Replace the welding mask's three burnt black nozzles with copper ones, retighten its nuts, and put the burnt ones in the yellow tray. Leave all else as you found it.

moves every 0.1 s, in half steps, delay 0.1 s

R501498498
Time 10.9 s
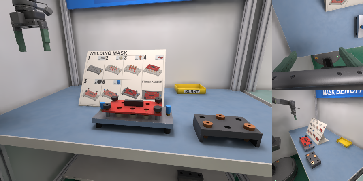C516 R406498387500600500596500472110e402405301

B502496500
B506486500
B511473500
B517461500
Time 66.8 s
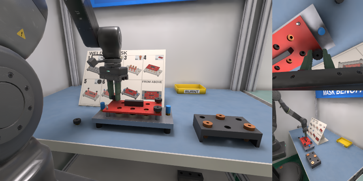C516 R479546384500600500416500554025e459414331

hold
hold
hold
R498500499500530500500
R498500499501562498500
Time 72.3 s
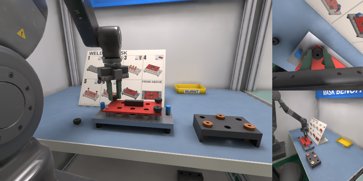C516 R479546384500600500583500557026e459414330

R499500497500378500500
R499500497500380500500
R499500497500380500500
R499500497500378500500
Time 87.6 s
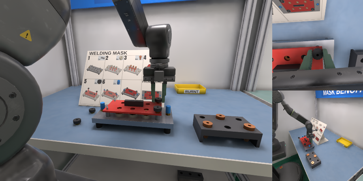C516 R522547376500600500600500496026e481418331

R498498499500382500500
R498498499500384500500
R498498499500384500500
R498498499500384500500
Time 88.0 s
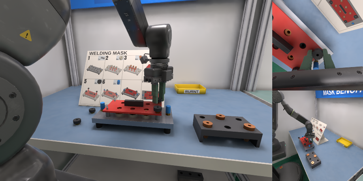C516 R522547376500600500568500573026e481418331

R498498499500382500500
R498498499500382500500
R498498499500386500500
R497498498500404500500
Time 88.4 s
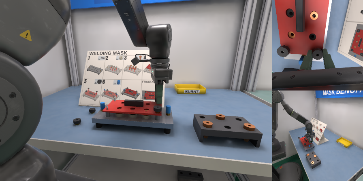C516 R522547376500600500489500599026e481418331

R497498498500424500510
R497498498500456500500
hold
hold
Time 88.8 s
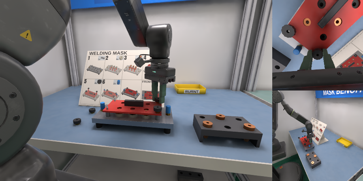C516 R522547376500600500438500579026e481418331

hold
hold
hold
hold
R501500498500530500500
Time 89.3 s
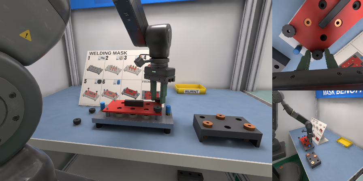C516 R522547376500600500438500578036e481418331

R499500497500562500500
R499498497500592500500
R498498499500610500500
R498498499500618500500
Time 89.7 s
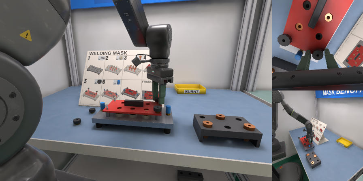C516 R522547376500600500473500596036e481418331

R498498499500620500500
R498498499500622500500
R498500499500622500500
R499500497500622500500
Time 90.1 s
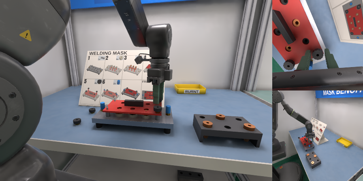C516 R522547376500600500558500582036e481418331

R499498497500620500500
R498498499500620500500
R498498499500622500500
R498498499500622500500
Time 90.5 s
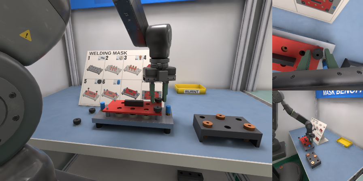C516 R522547376500600500600500507036e481418331

R499498497500620500500
R499498497500620500500
R498500499500622500500
R498500499502622501500
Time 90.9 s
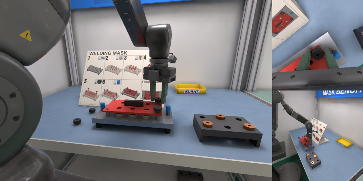C516 R522547376500600500568500427036e481418331

R498498499502620501500
R499498497500620500500
R499498497500622500500
R498498499500622500500
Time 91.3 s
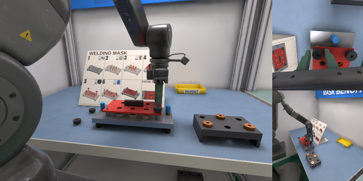C516 R522547376500600500485500401036e481418331

R498498499500620500500
R498500499500620500500
R499500497500618500500
R499498497500602500500
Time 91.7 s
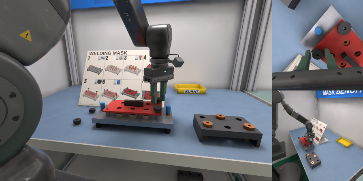C516 R522547376500600500414500449036e481418331

R498498499500578500464
R498498499501544498500
hold
R498498499500502500500
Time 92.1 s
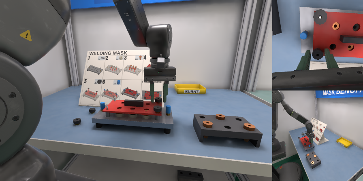C516 R522547376500600500400500505036e481418331

R498498499
hold
hold
hold
R498498499500470500500
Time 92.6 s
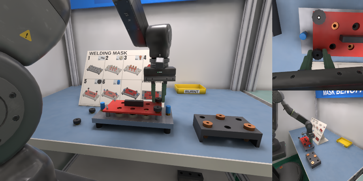C516 R522547376500600500400500506025e481418331

R498498499500438500500
R498498499500408500500
R498498499500390500500
R498498499500382500500
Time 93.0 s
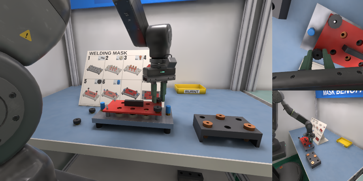C516 R522547376500600500410500456025e481418331

R498498499500380500500
R498498499500378500500
R498498499500378500500
R498498499500378500500
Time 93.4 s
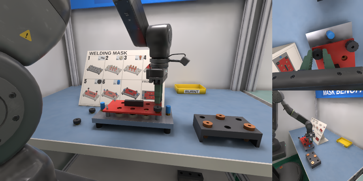C516 R522547376500600500477500403025e481418331

R498498499500378500500
R498498499500380500500
R498498499500380500500
R498498499500378500500
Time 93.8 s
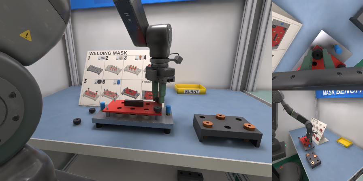C516 R522547376500600500561500421025e481418331

R498498499500378500500
R498498499500378500500
R498498499500380500500
R498498499500380500500
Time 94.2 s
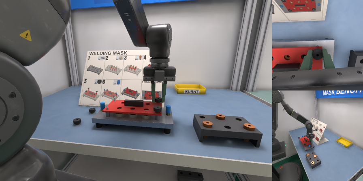C516 R522547376500600500600500499025e481418331

R498498499500378500500
R498498499500378500500
R499498497500378500500
R499498497500380500500
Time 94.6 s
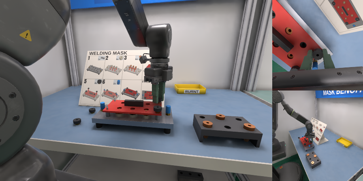C516 R522547376500600500564500577025e481418331

R498498499500380500500
R498498499500378500500
R498498499500382500500
R498498499500398500500
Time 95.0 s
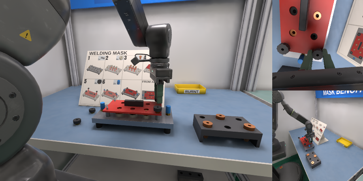C516 R522547376500600500491500600025e481418331

R498498499500422500510
R498498499500456500500
R498498499500484500500
hold
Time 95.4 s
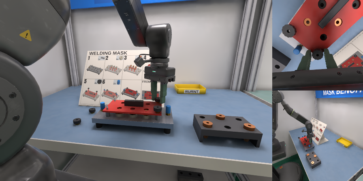C516 R522547376500600500438500578035e481418331

R499500497
hold
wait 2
R498498499500530500500
R498498499500562500500
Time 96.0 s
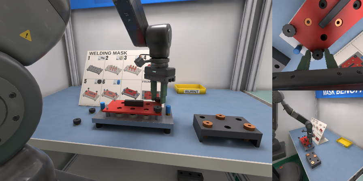C516 R522547376500600500438500578035e481418331

R498498499500592500500
R499498497500610500500
R499498497500618500500
R498498499500620500500
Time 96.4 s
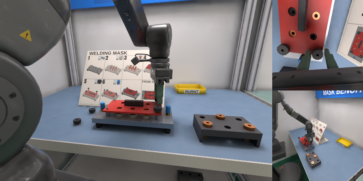C516 R522547376500600500505500600035e481418331

R498500499500622500500
R498500499500622500500
R499498497500622500500
R499498497500620500500
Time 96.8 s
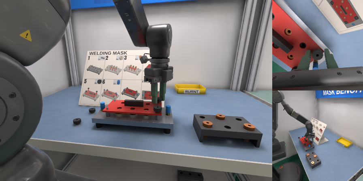C516 R522547376500600500581500558035e481418331

R497498498500620500500
R497498498500622500500
R498498499500622500500
R501500498500620500500
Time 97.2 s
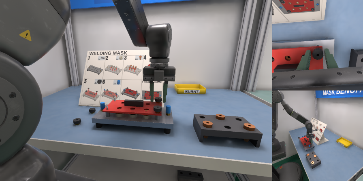C516 R522546376500600500596500473035e481418331

R499500497500620500500
R498498499500622500500
R498498499500622500500
R498498499500620500500
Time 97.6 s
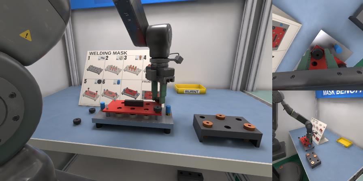C516 R522547376500600500539500408035e481418331

R498498499500620500500
R498498499500622500500
R499498497500622500500
R499500497500620500500
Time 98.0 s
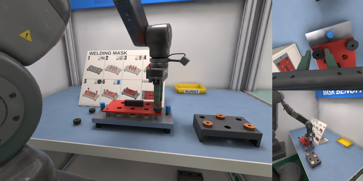C516 R522547376500600500453500412035e481418331

R498500499500620500500
R498498499501618498500
R498498499501602498500
R499498497500578500465
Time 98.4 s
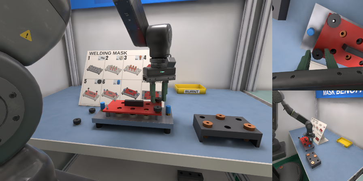C516 R522547376500600500402500478035e481418331

R499498497500544500500
R498498499500516500500
hold
hold
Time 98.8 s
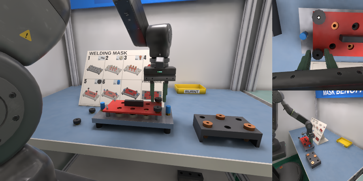C516 R522546376500600500400500506026e481418331

hold
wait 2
R499500497500470500500
R499500497500438500500
R498500499500408500500
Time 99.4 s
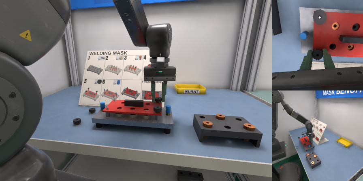C516 R522546376500600500400500498026e481418331

R498500499500390500500
R498500499500380500500
R498500499500380500500
R498500499500380500500
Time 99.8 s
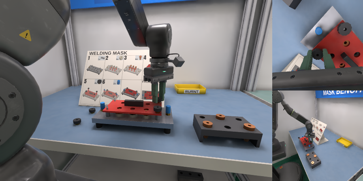C516 R522546376500600500429500429026e481418331

R498500499500378500500
R498500499500378500500
R498500499500378500500
R498500499500380500500
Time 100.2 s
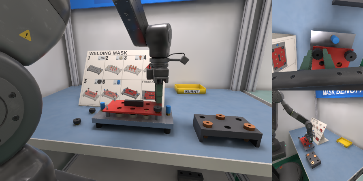C516 R522546376500600500510500401026e481418331

R498500499500380500500
R498500499500378500500
R498500499500378500500
R498500499500378500500
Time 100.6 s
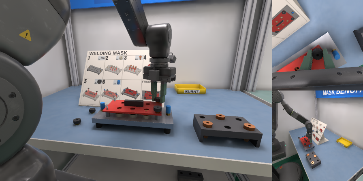C516 R522546376500600500584500446026e481418331

R498500499500380500500
R498498499500380500500
R498498499500378500500
R498500499500378500500
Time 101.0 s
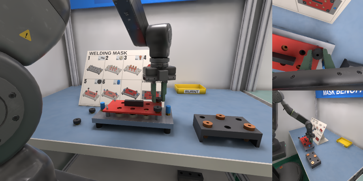C516 R522546376500600500598500520026e481418331

R498500499500380500500
R498500499500380500500
R498500499500378500500
R498500499500378500500
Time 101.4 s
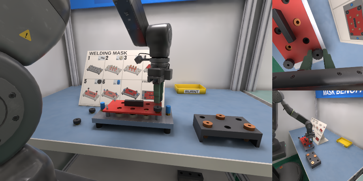C516 R522546376500600500536500593026e481418331

R498500499500382500500
R498500499500398500500
R498500499500422500510
R498500499500456500500
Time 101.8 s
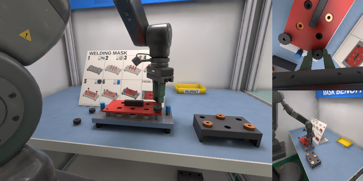C516 R522546376500600500454500589026e481418331

R498500499500484500500
hold
hold
R499498497
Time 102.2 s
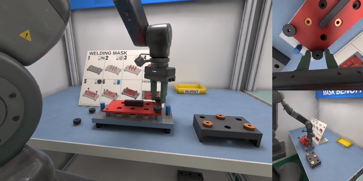C516 R522546376500600500438500578036e481418331

hold
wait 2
R498498499500530500500
R498498499500562500500
R498498499500590500500
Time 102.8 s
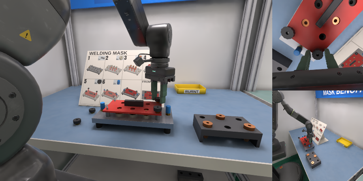C516 R522546376500600500450500587036e481418331

R499498497500610500500
R499498497500620500500
R498500499500622500500
R498500499498620499500
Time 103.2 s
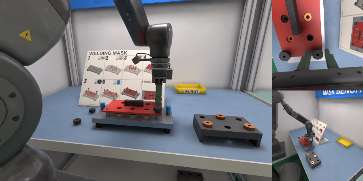C516 R522546376500600500528500596036e481418331

R498498499498620499500
R498498499500622500500
R499498497500622500500
R499498497500620500500
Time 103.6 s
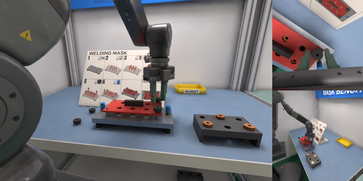C516 R522546376500600500587500549036e481418331

R498498499500620500500
R497500498500622500500
R498500499500622500500
R499498497500620500500
